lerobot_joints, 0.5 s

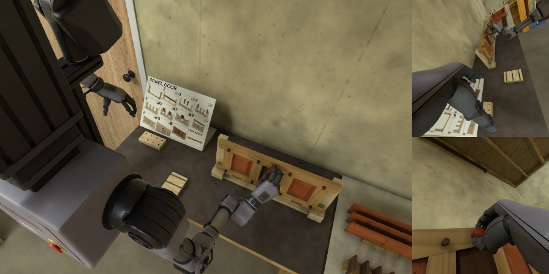R joints 4 8 69 32 51 15, 563 -398 235, 100 -1 0, 0 -57 82, 21, tips 15 28 124, 22 64 125, 5 65 125, -12 43 56, -28 40 51. L joints 22 41 107 -107 96 143, 440 261 374, 0 1 -100, -50 87 1, 96, tips 15 12 123, 26 -105 124, 5 -106 125, -16 -106 122, -40 -102 103. Torso joints 730. Base. Camera -133 -411 1141, 60 28 -74, 45 -89 2
{"right_j1.pos": 3.8, "right_j2.pos": 8.3, "right_j3.pos": 68.9, "right_j4.pos": 31.9, "right_j5.pos": 50.7, "right_j6.pos": 15.4, "right_grip.pos": 22, "right_thumb_x.pos": 15.3, "right_thumb_y.pos": 28.4, "right_thumb_z.pos": 124.2, "right_index_x.pos": 21.9, "right_index_y.pos": 63.6, "right_index_z.pos": 125.2, "right_middle_x.pos": 5.0, "right_middle_y.pos": 65.0, "right_middle_z.pos": 125.3, "right_ring_x.pos": -11.8, "right_ring_y.pos": 42.6, "right_ring_z.pos": 55.7, "right_little_x.pos": -27.7, "right_little_y.pos": 39.9, "right_little_z.pos": 50.7, "left_j1.pos": 21.5, "left_j2.pos": 40.9, "left_j3.pos": 107.1, "left_j4.pos": -107.0, "left_j5.pos": 96.2, "left_j6.pos": 142.6, "left_grip.pos": 100, "left_thumb_x.pos": 15.0, "left_thumb_y.pos": 12.0, "left_thumb_z.pos": 123.1, "left_index_x.pos": 25.9, "left_index_y.pos": -105.4, "left_index_z.pos": 124.4, "left_middle_x.pos": 5.0, "left_middle_y.pos": -106.2, "left_middle_z.pos": 125.3, "left_ring_x.pos": -16.1, "left_ring_y.pos": -106.3, "left_ring_z.pos": 121.7, "left_little_x.pos": -39.7, "left_little_y.pos": -102.0, "left_little_z.pos": 103.2, "t1.pos": 730.1, "forward.pos": 0.0, "left.pos": 0.0, "turn_left.pos": 0.0}

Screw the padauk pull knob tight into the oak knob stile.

{"right_j1.pos": -2.7, "right_j2.pos": 11.9, "right_j3.pos": 96.0, "right_j4.pos": 99.7, "right_j5.pos": 38.6, "right_j6.pos": -6.1, "right_grip.pos": 6, "right_thumb_x.pos": 17.7, "right_thumb_y.pos": 59.4, "right_thumb_z.pos": 111.2, "right_index_x.pos": 20.9, "right_index_y.pos": 47.4, "right_index_z.pos": 119.2, "right_middle_x.pos": 5.0, "right_middle_y.pos": 49.1, "right_middle_z.pos": 118.4, "right_ring_x.pos": -11.6, "right_ring_y.pos": 42.4, "right_ring_z.pos": 56.0, "right_little_x.pos": -27.5, "right_little_y.pos": 39.9, "right_little_z.pos": 50.6, "left_j1.pos": 21.5, "left_j2.pos": 40.9, "left_j3.pos": 107.2, "left_j4.pos": -107.0, "left_j5.pos": 96.2, "left_j6.pos": 142.7, "left_grip.pos": 100, "left_thumb_x.pos": 15.0, "left_thumb_y.pos": 11.9, "left_thumb_z.pos": 123.1, "left_index_x.pos": 25.9, "left_index_y.pos": -105.4, "left_index_z.pos": 124.4, "left_middle_x.pos": 5.0, "left_middle_y.pos": -106.2, "left_middle_z.pos": 125.3, "left_ring_x.pos": -16.1, "left_ring_y.pos": -106.3, "left_ring_z.pos": 121.7, "left_little_x.pos": -39.7, "left_little_y.pos": -102.0, "left_little_z.pos": 103.2, "t1.pos": 729.9, "forward.pos": 0.1, "left.pos": 0.0, "turn_left.pos": 0.0}
